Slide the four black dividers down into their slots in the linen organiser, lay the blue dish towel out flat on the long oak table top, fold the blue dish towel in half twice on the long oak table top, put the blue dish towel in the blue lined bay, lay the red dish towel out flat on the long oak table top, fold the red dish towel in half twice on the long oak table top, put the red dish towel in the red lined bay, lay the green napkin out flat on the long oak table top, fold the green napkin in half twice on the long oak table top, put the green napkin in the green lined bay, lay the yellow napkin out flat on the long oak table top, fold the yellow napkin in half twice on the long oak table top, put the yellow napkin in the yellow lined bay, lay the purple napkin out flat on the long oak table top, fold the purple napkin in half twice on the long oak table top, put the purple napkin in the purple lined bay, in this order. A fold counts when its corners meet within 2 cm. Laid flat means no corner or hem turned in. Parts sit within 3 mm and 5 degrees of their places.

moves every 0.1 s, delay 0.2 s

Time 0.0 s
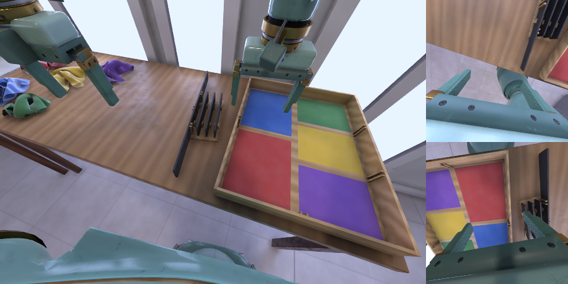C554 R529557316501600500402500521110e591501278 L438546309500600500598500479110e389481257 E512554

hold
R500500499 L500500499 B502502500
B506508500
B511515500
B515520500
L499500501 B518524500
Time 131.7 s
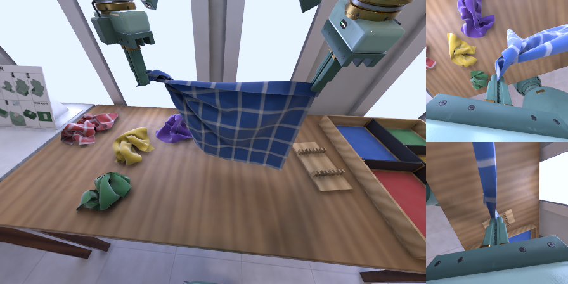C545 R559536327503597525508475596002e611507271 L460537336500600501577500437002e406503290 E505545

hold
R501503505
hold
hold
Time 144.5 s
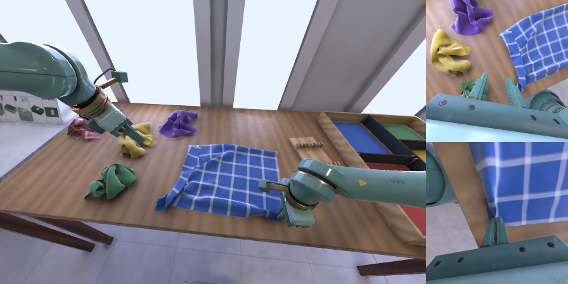C545 R555622288500600500508500600002e623554267 L446572329522592531575504435040e382502266 E505545

L504476521514485474500e484514482
L505472518514487472500e485516481
L507467515514490469500e485519481
L507462511515495468500e484523481
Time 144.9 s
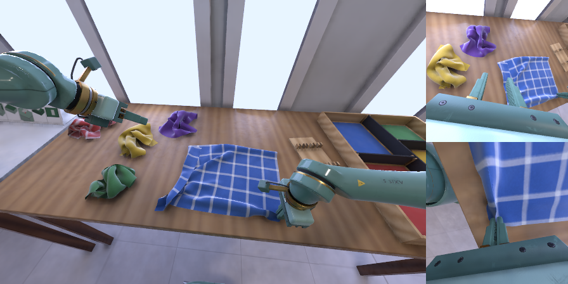C545 R555622288500600500508500600002e623554267 L447563339542572556587485453040e376507259 E505545

L503456506518500471500e485526480
L497454502525505479500e486530480
L491456502533508490500
L488460500539508502500e490535487
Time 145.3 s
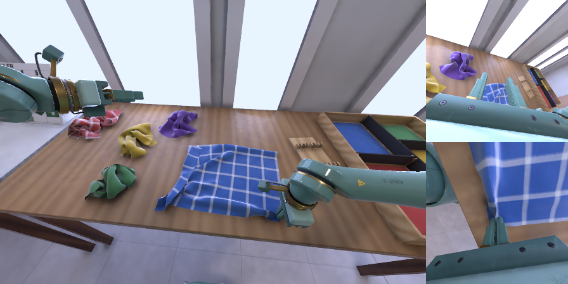C545 R555622288500600500508500600002e623554267 L449546343562533571577460450040e369516250 E505545

L489466495543508509500e492537491
L495473490544508513500e496539496
L503481485545509514500e498539502
Re500502501 L512489481544510515500e501538508
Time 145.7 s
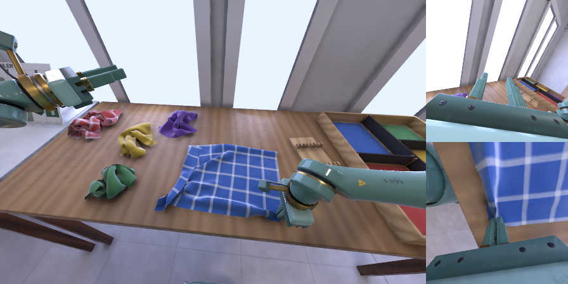C545 R555622288500600500508500600002e623554267 L445530342572493569569501428040e365530244 E505545

L521497478543511516500e504535514
L529502474544513517500e507531519
L534512472543514517500e510528524
L539519471542516518500e512523528
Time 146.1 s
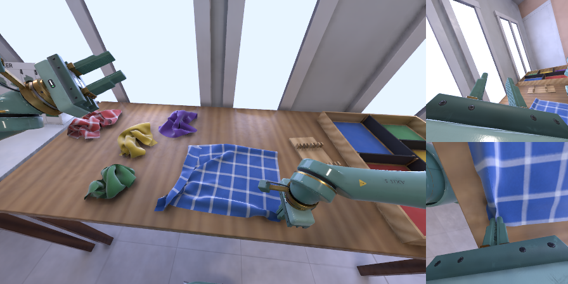C545 R555621288500600500508500600002e623554267 L452526333586473544550561439040e365545247 E505545

L540526471541517519500e514518531
L540531471541519519500e516512533
L538536472540520519500e518506535
L534541475538521520500e519500535
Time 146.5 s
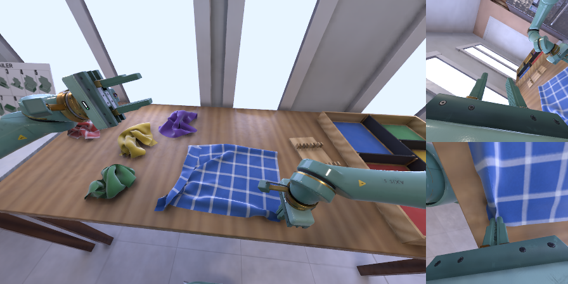C545 R555622288500600500508500600002e623554267 L469535320598482506518597483040e370555259 E505545

L528544479537522521500e520495534
L522544484535522522500e521490533
L515544490534522522500e522486532
L508542496532522522500e521483530
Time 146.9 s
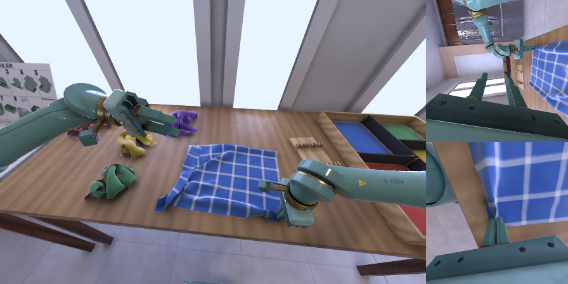C545 R555622288500600500508500600002e623554267 L483553310594518473493592538040e379557274 E505545

L502538502529521523500e521480527
L496534508527520523500e521478524
L491528512525518523500
L488523516523516522500
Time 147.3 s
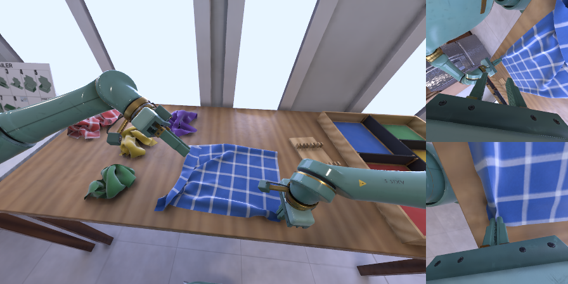C545 R555622288500600500508500600002e623554266 L486571309570561464487561578040e388550286 E505545

L486517519521515521500
L485511520519513520500
L484506520516511519500
L485502519514510517500
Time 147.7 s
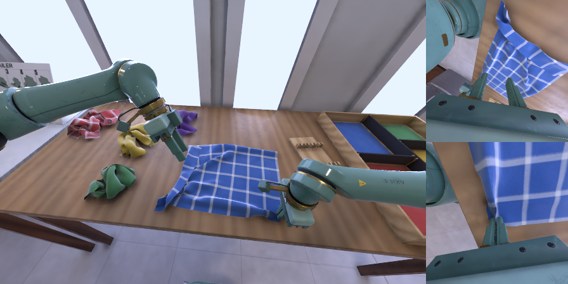C545 R555622288500600500508500600002e623554267 L480580317537589476495528596040e396540294 E505545

L486499518512508515500e513484506
L488498515510506513500
L490497512508504511500
L492497509507503508500
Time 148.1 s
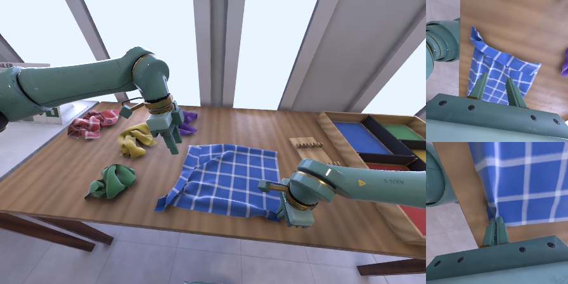C545 R555622288500600500508500600002e623554267 L474582325512599491504508600040e402531298 E505545

L495497507505502505500
L497498503502501503500
hold
hold
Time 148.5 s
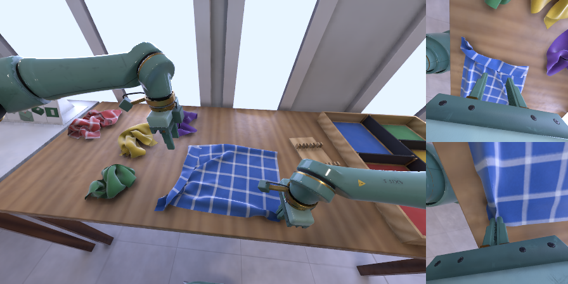C545 R555622288500600500508500600002e623554267 L471581329501600500508500600040e405526299 E505545

L500500499500501500490
L499501498500503500500
L498503495500505500500
L497507491500510500500
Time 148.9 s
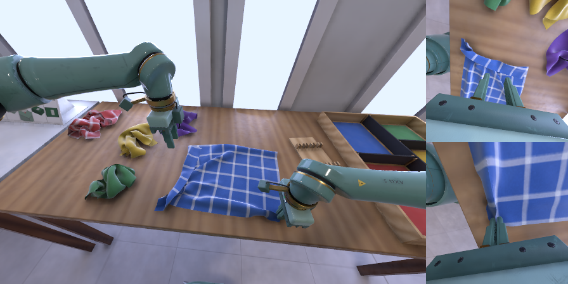C545 R555622288500600500508500600002e623554267 L471581329500600499509501600030e405526299 E505545

L495511487500514500500
L493513485500516500500
L493513485500517500500
L493513485500518500500
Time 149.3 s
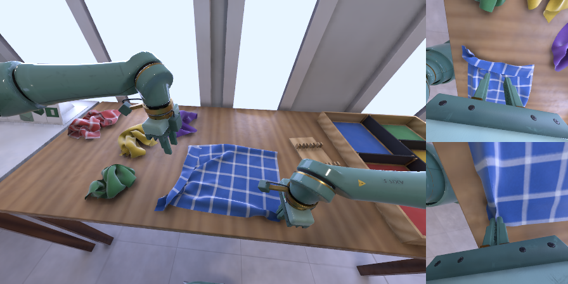C545 R555622288500600500508500600002e623554267 L469585325500600500526500597030e403527298 E505545

L493512485500518500500
L493512484500517500500
L493512484500517500500
L493512485500517500500
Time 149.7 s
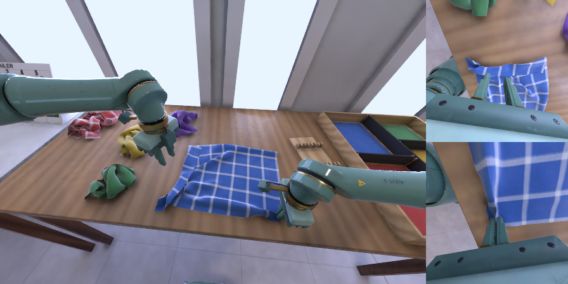C545 R555622288500600500508500600002e623554267 L466590318500600500551500586030e398529295 E505545

L493512485500517500500
L493513485500517500500
L494513485500518500500
L494512485500517500500
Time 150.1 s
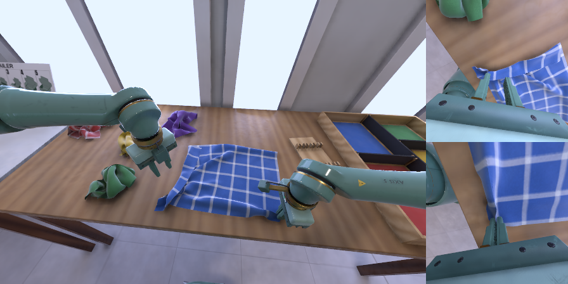C545 R555622288500600500508500600002e623554267 L462596312500600500571500570030e394531292 E505545

L494511485500517500500
L494512485500517501500
L494513485500517501500
L494513485499518500500
